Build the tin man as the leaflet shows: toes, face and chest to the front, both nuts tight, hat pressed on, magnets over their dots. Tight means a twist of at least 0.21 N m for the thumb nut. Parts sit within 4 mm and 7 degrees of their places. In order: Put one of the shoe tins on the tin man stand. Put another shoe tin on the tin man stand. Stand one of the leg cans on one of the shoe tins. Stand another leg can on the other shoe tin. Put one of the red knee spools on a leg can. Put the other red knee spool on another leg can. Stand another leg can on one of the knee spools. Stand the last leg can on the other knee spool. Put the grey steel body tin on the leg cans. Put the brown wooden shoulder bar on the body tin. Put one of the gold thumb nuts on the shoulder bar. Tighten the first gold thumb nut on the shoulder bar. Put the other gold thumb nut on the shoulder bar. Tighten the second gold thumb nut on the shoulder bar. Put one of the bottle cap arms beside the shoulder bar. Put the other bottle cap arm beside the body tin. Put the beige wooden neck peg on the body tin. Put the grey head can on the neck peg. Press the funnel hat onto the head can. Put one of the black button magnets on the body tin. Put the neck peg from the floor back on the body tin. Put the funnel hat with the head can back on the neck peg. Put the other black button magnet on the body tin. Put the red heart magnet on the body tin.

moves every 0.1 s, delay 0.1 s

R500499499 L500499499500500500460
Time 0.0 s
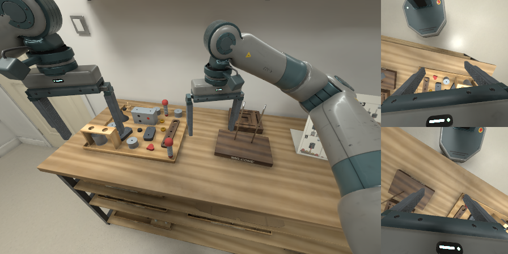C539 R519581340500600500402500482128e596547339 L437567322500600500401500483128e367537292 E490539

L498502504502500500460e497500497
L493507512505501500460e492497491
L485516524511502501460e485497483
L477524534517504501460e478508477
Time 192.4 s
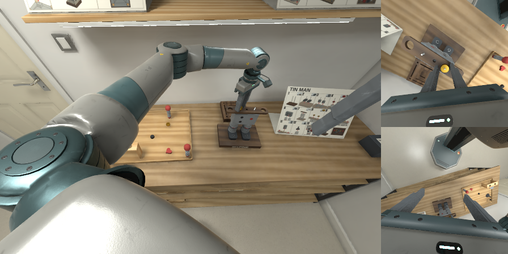C551 R575555282482598509408480534128e650522231 L567637391499600500439500421037e485559367 E536551

L499499499501425500500
L499499499501425500500
L499499499500425500500
L499499499500425500500
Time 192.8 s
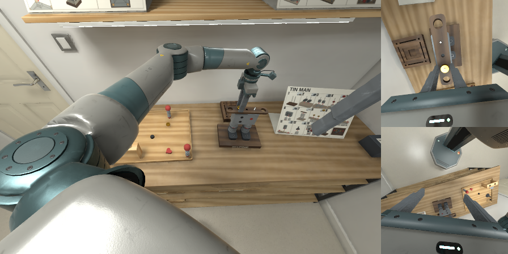C551 R575555282482598509408480534128e650522231 L567637391499600500518500402037e485560367 E536551

L499499499500439500500
L499499499501462500500
hold
hold
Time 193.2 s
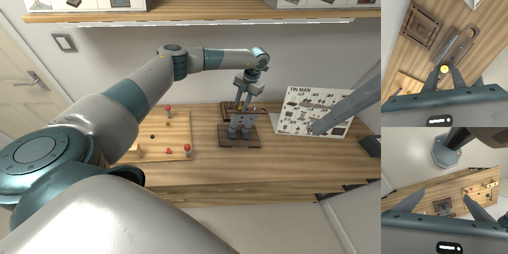C551 R575555282482598509408480534128e650522231 L567637391499600500572500430037e485561367 E536551

hold
L499498499500499499500
hold
hold
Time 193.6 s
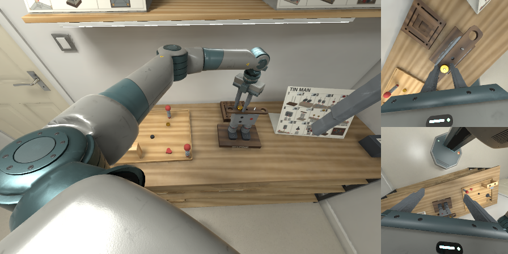C550 R575555282482598509408480534128e650522231 L566637391499600500574500432037e485561367 E536551

L499499499500500500500
L499499499500506500500
L499499499500526500500
L499499499500548500487
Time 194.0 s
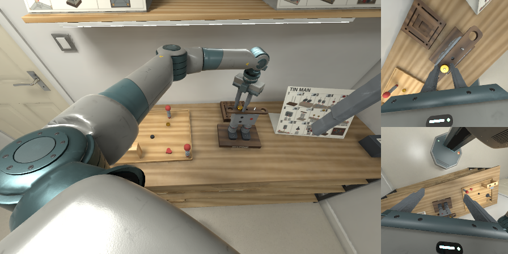C551 R575555282482598509408480534128e650522231 L566637391500600500572500430037e485561367 E536551

L499499499500565500500
L499499499500572500500
L499499499500574500500
L499499499500575500496
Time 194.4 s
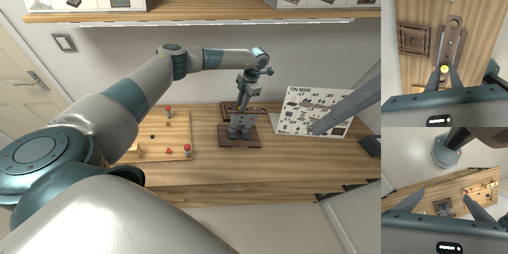C550 R575555282482598509408480534128e650522231 L567637391500600500512500401026e485560367 E536551

L499499499500575500500
L499499500500576500500
L499499500500576500500
L499499500500576500500
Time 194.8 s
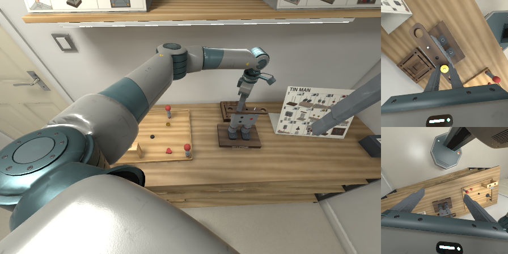C550 R575555282482598509408480534128e650522231 L567637391500600500434500425026e485560368 E536551

L499499500500575500500
L499499500500575500500
L499499500500575500500
L500499500501575500500
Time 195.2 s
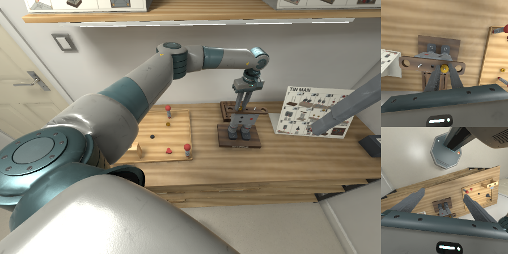C550 R575555282482598509408480534128e650522231 L567637391500600500400500499026e485559368 E536551

L500499500501575500500
L500499500500576500500
L500499500500559500500
L500499500500517500500
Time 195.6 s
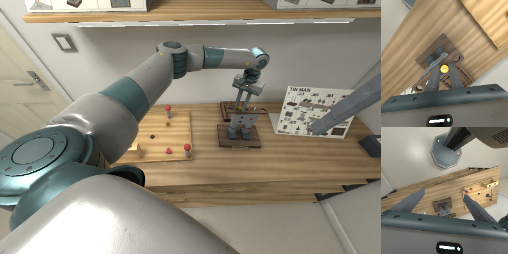C550 R575555282482598509408480534128e650522231 L567637390500600500432500573026e486559368 E536551

L500499500501473499515
L500499500501443499510
L499499499501431500500e504499499
L499499499500428500500
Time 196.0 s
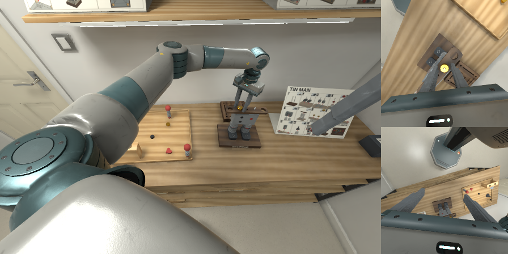C551 R575555282482598509408480534128e650522231 L567637391500600501417500556036e485559367 E536551

L499499499500427500500
L499499499500427499500
L499499498500427499500
L499499499500427500500
